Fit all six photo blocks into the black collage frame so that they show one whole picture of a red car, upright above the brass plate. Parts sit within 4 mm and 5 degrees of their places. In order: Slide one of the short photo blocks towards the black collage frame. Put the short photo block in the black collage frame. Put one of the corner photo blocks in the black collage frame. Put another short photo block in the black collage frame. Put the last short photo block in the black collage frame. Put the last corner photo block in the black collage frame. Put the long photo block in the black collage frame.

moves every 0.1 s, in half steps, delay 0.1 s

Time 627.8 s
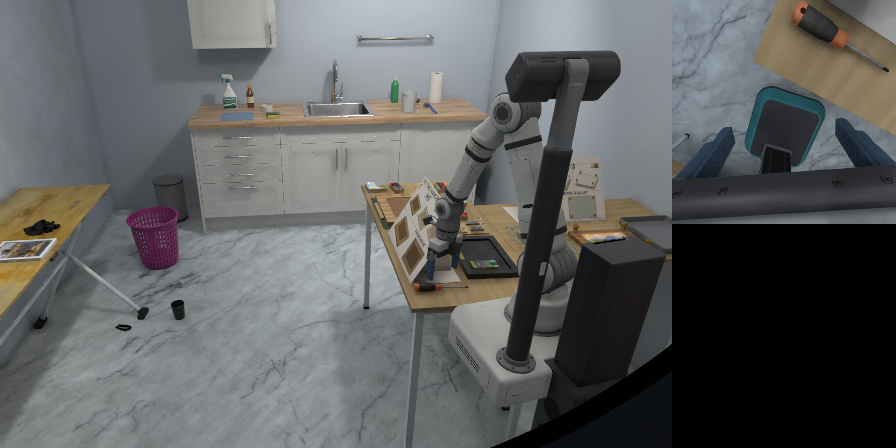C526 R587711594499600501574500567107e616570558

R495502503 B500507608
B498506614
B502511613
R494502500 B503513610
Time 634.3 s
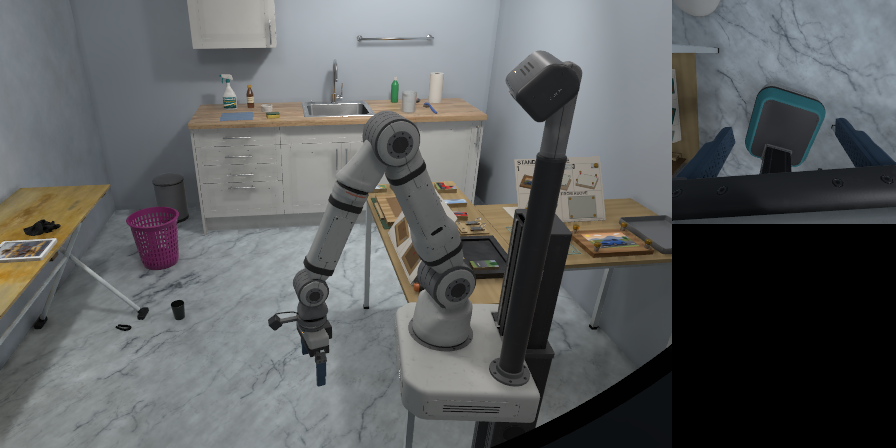C526 R486711484499600500462500593107e530570498

B536495470
B538495467
B540495463
B541494462
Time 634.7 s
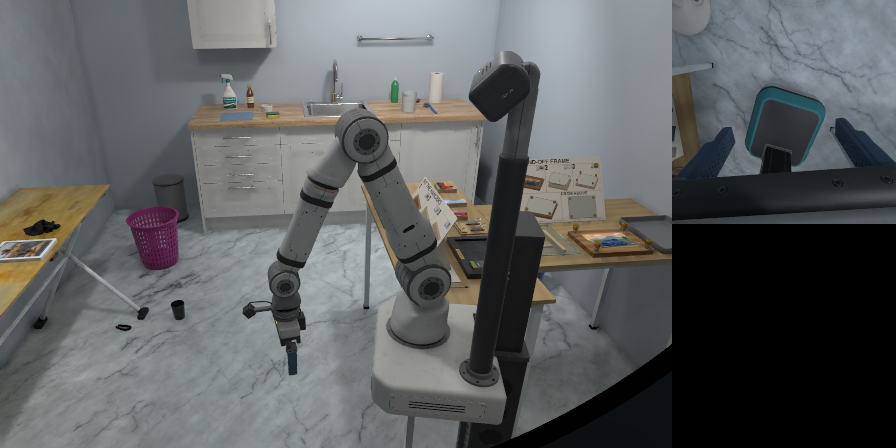C526 R469711494499600500471500596107e514570504

B543494460
B545493459
B547493459
B548493456
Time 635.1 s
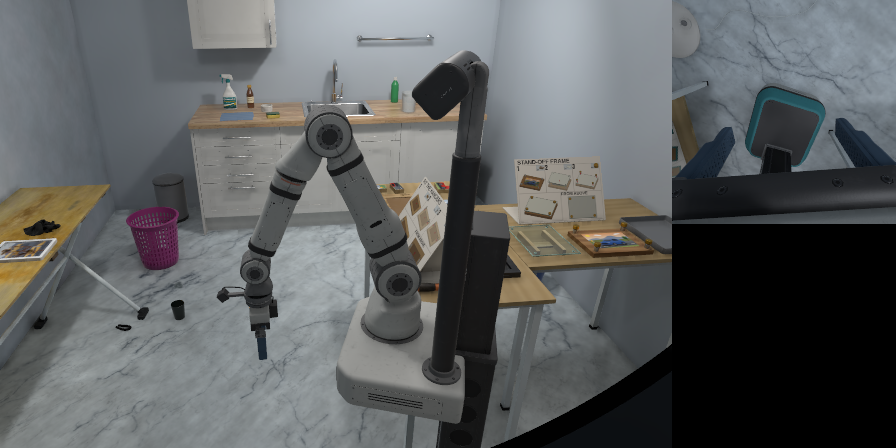C526 R453711507499600500481500598107e501570511

R499500502 B550492455
B552491453
B553491452
B554491452
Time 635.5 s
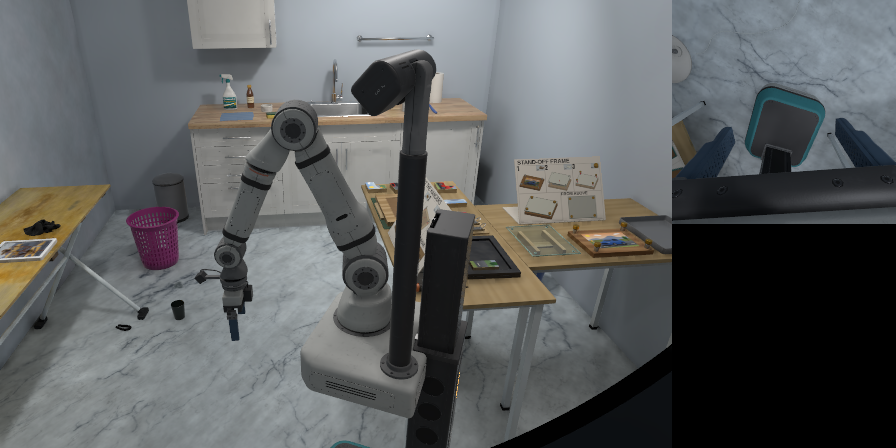C526 R434711526499600500494500600107e482570523

B555491452
B557490450
B558489449
B558489447
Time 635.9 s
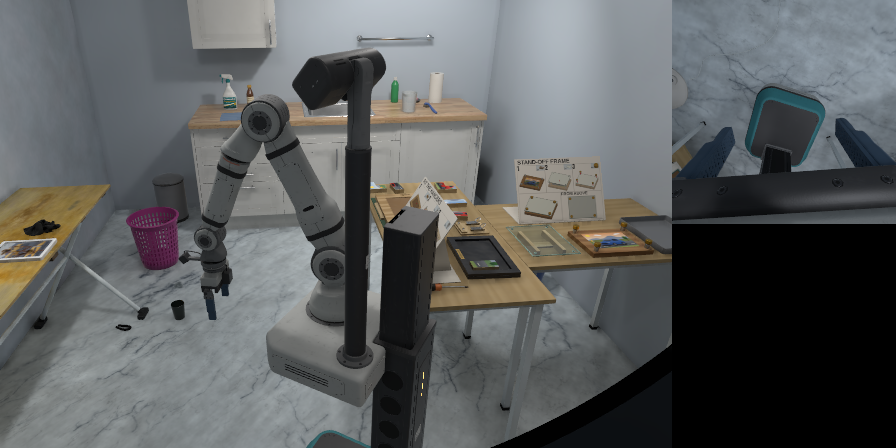C526 R415711549499600500507500600107e463570539

B559488445
B560487445
B560487443
B561486443
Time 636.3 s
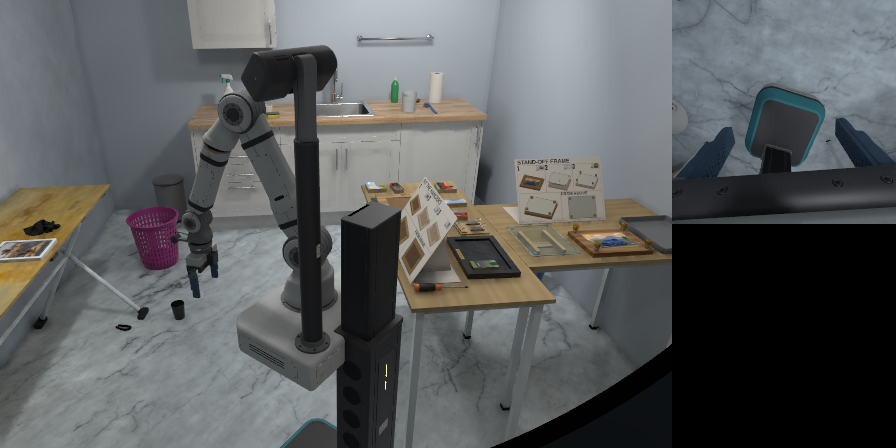C526 R400711575499600501522500598107e446570559

B562485443
B562485443
B562484444
B562483445
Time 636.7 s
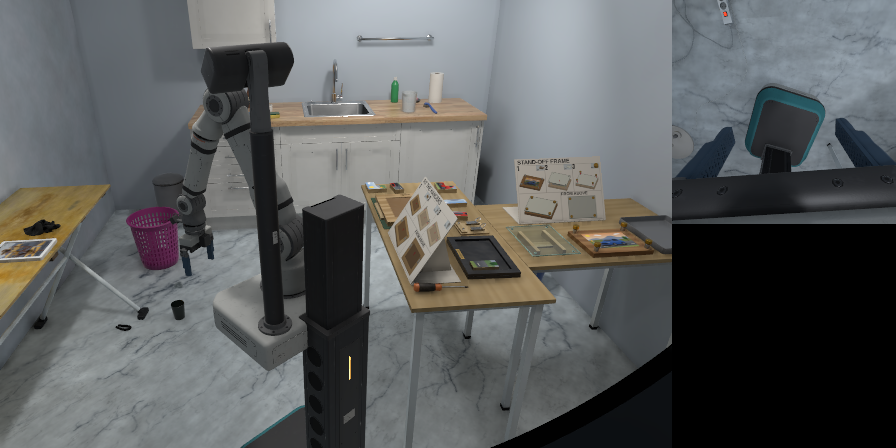C526 R387711606499600501537500593107e430570582

B561482445
B561482444
B561480446
B561480446
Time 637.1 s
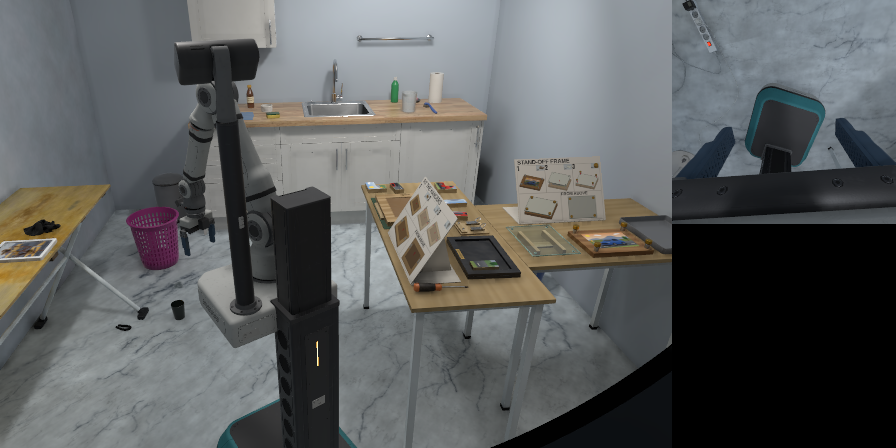C526 R380711638499600501552499586107e419570608

B559480445
B559478446
B559477448
B558476446
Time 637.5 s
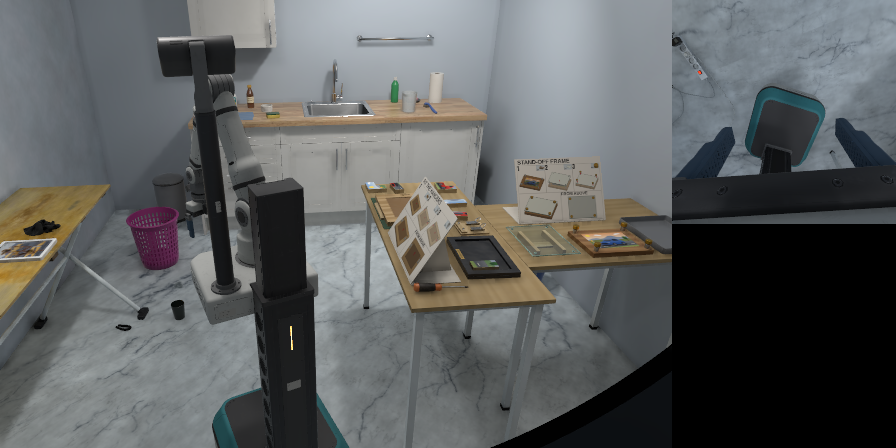C526 R377711671499600501564499577107e411570635

B556476445
B556474447
B555473449
B553474449
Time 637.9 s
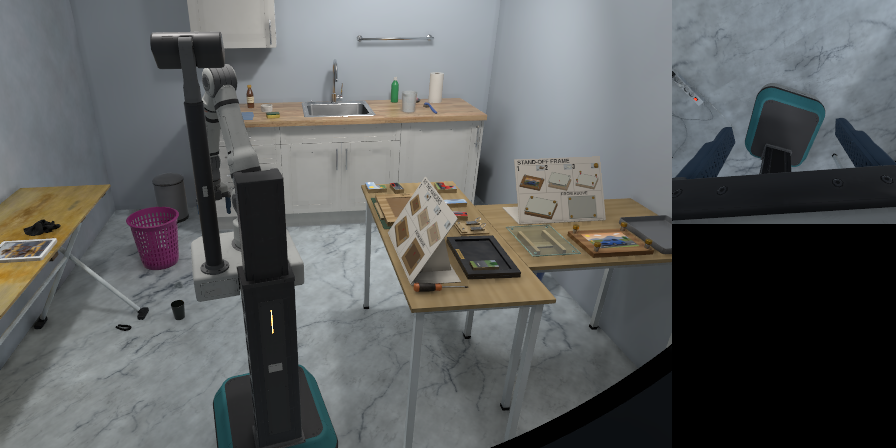C526 R380711704499600501575500566107e407570663

B552472451
R502500501 B551471453
B549470452
B548469453
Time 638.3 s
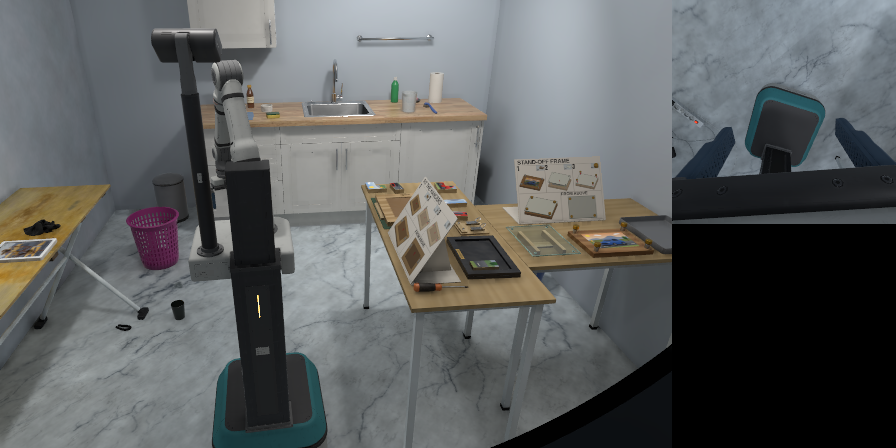C526 R386711733500600501583500555107e408570689

B547467454
B546467456
B545466457
B545465460
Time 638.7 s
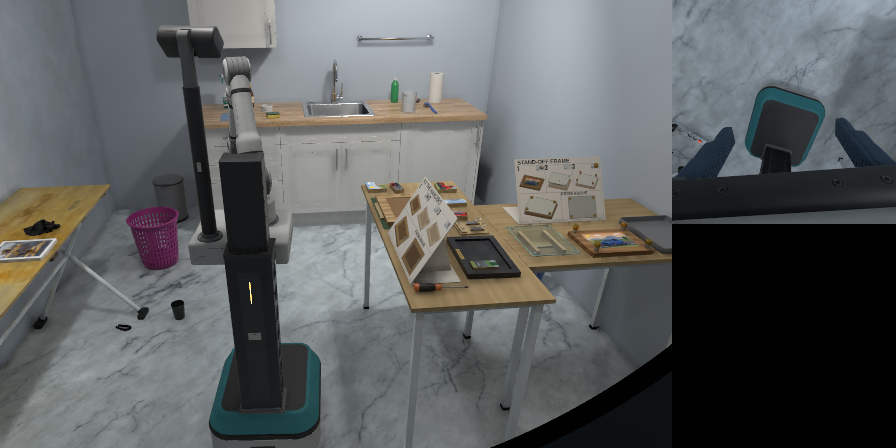C526 R395711758500600501590500543107e411570712

B545464461
B543464462
B543463465
B542462467
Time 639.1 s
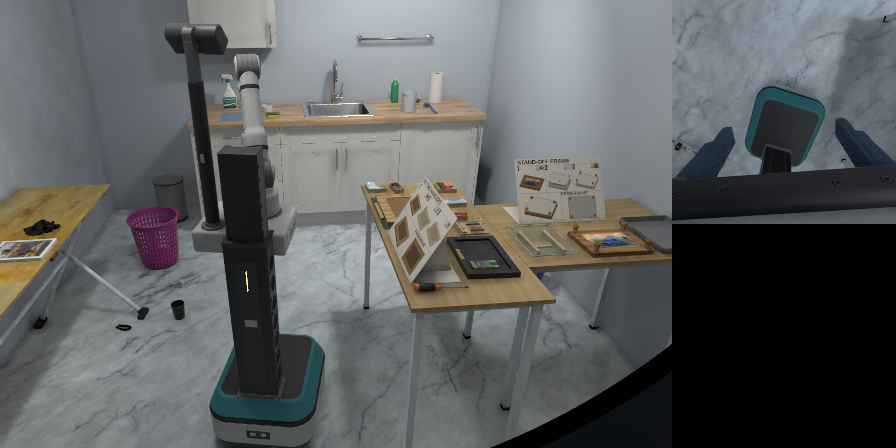C526 R406711779500600501594500533107e417570732

B541462467
B540462469
B539462473
B538461475
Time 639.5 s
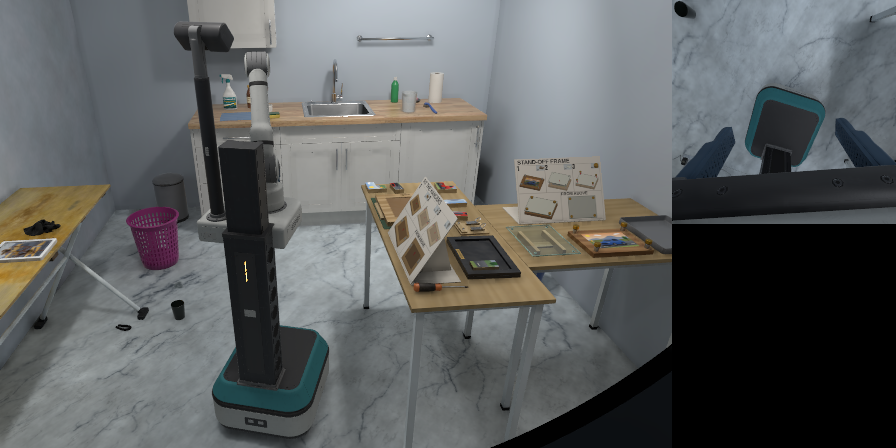C526 R418711795500600501597500523107e424570748

B536461477
B534461480
B531461483
B528460486
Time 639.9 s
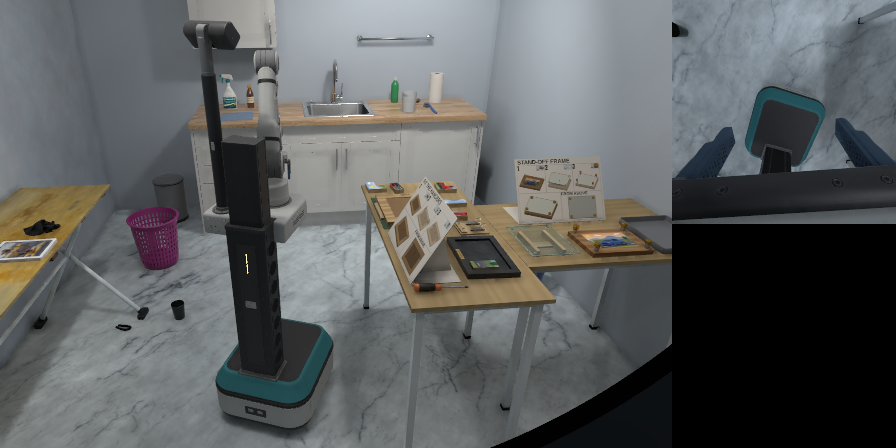C526 R430711810500600501599500514107e433570764

B526460488
B524460491
B522460494
B519460497
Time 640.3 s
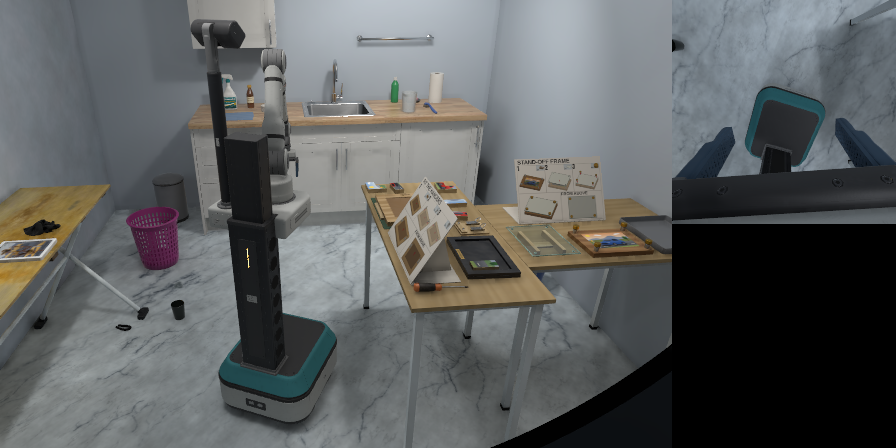C526 R438711818500600501600500509107e437570771

B516459501
B514459504
B512459506
B509459508
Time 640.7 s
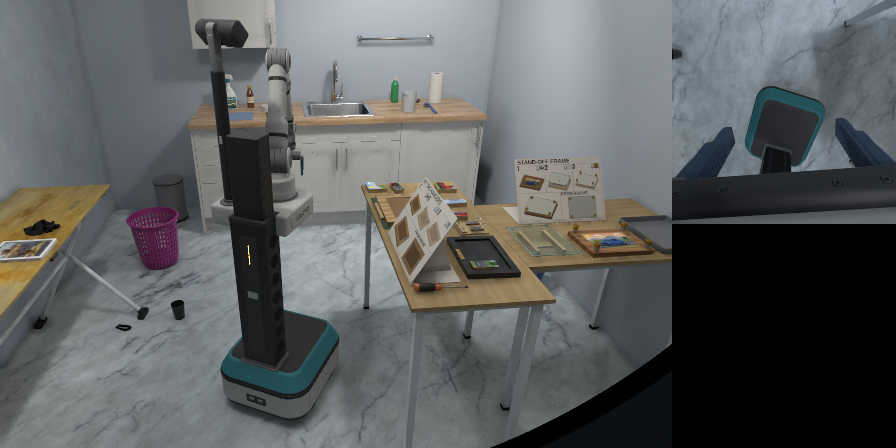C526 R443711823500600501600500506107e441570776

hold
hold
hold
R498500499
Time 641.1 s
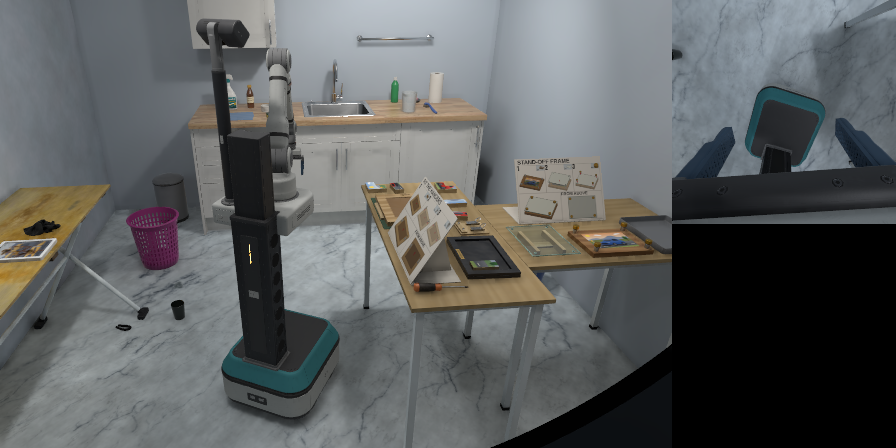C526 R442711824500600501600500506107e442570778

hold
hold
hold
hold
